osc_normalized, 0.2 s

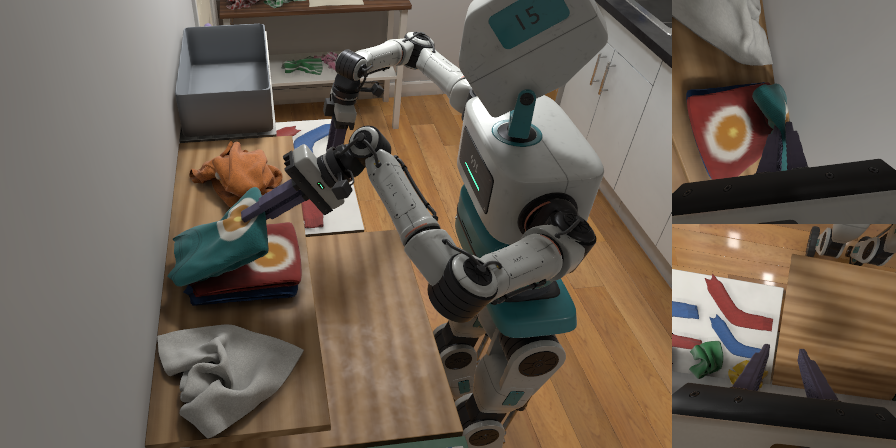R 410 -330 1059, 17 1 -98, -1 100 0, 51. L 620 136 1257, 85 1 -53, 53 1 85, 8. Base. Camera 574 1021 2006, -10 -75 -66, -99 13 0

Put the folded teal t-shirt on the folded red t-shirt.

[0.000, 0.000, 0.000, 0.000, 0.000, 0.000, 0.20, -0.046, 0.001, -0.053, 0.004, -0.065, -0.003, 0.91, 0.000, 0.000, 0.000]
